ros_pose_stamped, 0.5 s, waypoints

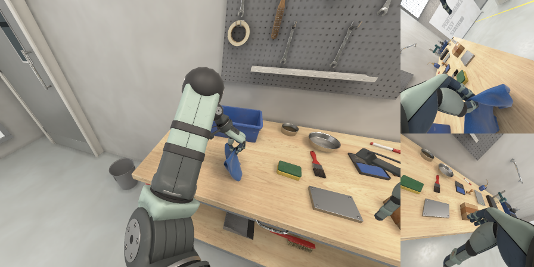R 530 56 266, 0 0 -100, 100 0 0, 81, tips 13 -10 103, 18 89 104, 3 90 105, -11 90 102. L 437 445 126, 5 -3 -100, -74 68 -6, 2, tips 13 -28 105, 18 -42 105, 4 -43 105, -11 -39 102. Camera 93 81 583, 35 72 -60, 90 -43 0
right_pose: {position: {x: 0.5299, y: 0.0559, z: 0.2661}, orientation: {x: -0.707, y: -0.707, z: 0.002, w: 0.000}}
right_gripper: {position: 0.0806}
right_thumb: {thumb_x: 0.0125, thumb_y: -0.0103, thumb_z: 0.1033}
right_index: {index_x: 0.0178, index_y: 0.0890, index_z: 0.1043}
right_middle: {middle_x: 0.0033, middle_y: 0.0896, middle_z: 0.1053}
right_ring: {ring_x: -0.0106, ring_y: 0.0899, ring_z: 0.1022}
left_pose: {position: {x: 0.4372, y: 0.4453, z: 0.1263}, orientation: {x: -0.402, y: 0.915, z: -0.025, w: 0.019}}
left_gripper: {position: 0.0018}
left_thumb: {thumb_x: 0.0128, thumb_y: -0.0284, thumb_z: 0.1046}
left_index: {index_x: 0.0179, index_y: -0.0423, index_z: 0.1054}
left_middle: {middle_x: 0.0036, middle_y: -0.0432, middle_z: 0.1051}
left_ring: {ring_x: -0.0106, ring_y: -0.0387, ring_z: 0.1023}

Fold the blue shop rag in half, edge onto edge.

right_pose: {position: {x: 0.5294, y: 0.0560, z: 0.2664}, orientation: {x: -0.707, y: -0.707, z: 0.002, w: 0.000}}
left_pose: {position: {x: 0.3798, y: 0.4650, z: 0.1021}, orientation: {x: -0.438, y: 0.896, z: -0.066, w: 0.035}}
left_gripper: {position: 0.0000}
left_thumb: {thumb_x: 0.0128, thumb_y: -0.0301, thumb_z: 0.1040}
left_index: {index_x: 0.0169, index_y: -0.0406, index_z: 0.1043}
left_middle: {middle_x: 0.0039, middle_y: -0.0428, middle_z: 0.1044}
left_ring: {ring_x: -0.0105, ring_y: -0.0393, ring_z: 0.1021}
